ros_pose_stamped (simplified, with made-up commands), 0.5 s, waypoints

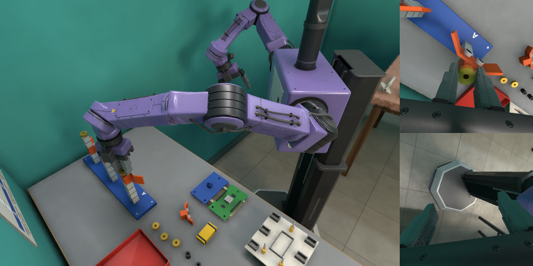R 254 -222 192, -49 -1 -87, -86 16 48, 94. L 636 292 190, 0 0 -100, -99 17 0, 27. Base. Camera 305 772 758, 11 -76 -64, -99 -10 -6
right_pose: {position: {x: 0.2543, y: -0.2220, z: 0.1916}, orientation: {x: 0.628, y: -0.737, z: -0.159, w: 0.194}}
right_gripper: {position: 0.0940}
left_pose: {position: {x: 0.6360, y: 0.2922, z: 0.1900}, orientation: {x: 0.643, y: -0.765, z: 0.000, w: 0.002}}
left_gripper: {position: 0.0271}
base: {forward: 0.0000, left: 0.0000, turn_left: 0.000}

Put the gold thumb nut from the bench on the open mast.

right_pose: {position: {x: 0.2553, y: -0.2215, z: 0.1914}, orientation: {x: 0.628, y: -0.736, z: -0.159, w: 0.195}}
left_pose: {position: {x: 0.6385, y: 0.2944, z: 0.1887}, orientation: {x: 0.048, y: -0.999, z: 0.003, w: 0.002}}
left_gripper: {position: 0.0173}
